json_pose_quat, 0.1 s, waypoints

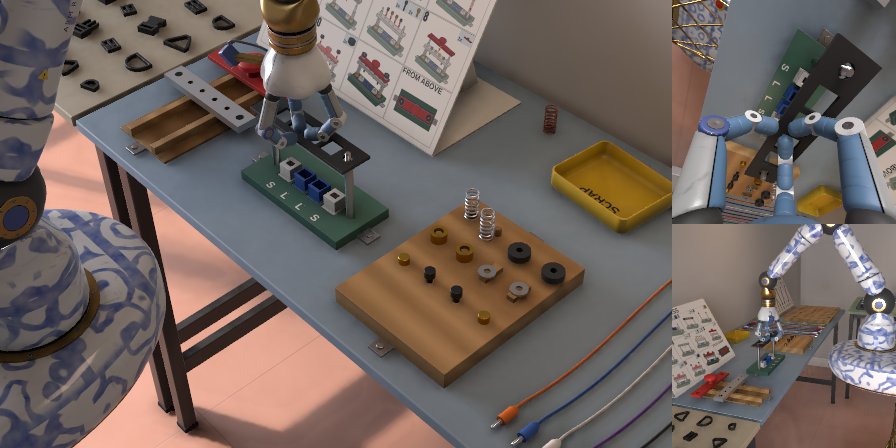R 488 32 113, 0 1 -100, 100 -2 0, 12, tips 0 -15 132, 10 8 133, -10 8 132. Base. Camera -204 -871 988, 47 57 -67, 74 -67 -5
{"arm": {"position": [0.488, 0.032, 0.113], "rotation": [0.003, -0.712, -0.702, -0.005], "gripper": 0.012, "thumb": [0.000, -0.015, 0.132], "index": [0.010, 0.008, 0.133], "middle": [-0.010, 0.008, 0.132]}, "base": [0.000, 0.000, 0.000]}

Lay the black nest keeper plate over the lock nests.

{"arm": {"position": [0.488, 0.032, 0.107], "rotation": [-0.002, -0.712, -0.702, -0.002], "gripper": 0.000, "thumb": [0.000, -0.005, 0.125], "index": [-0.003, 0.000, 0.122], "middle": [0.001, 0.000, 0.123]}}
